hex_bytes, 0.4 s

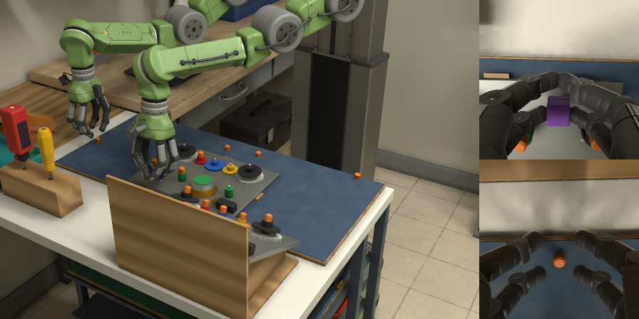R -404 745 1451, 0 100 0, 53 0 85, 27, tips 18 -21 147, 18 21 147, -18 21 146, -18 -21 146. L -205 733 1204, -7 99 -12, -85 0 53, 0, tips 18 5 146, 18 -6 146, -18 -17 146, -18 16 146. Base. Camera 793, 0 50 86, 100 1 0

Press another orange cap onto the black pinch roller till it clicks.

7EC7F0876800800800C9D8008008008008008008008008008008008007FB7F7801800800800FFF800800800800800800800800800800800800800800800
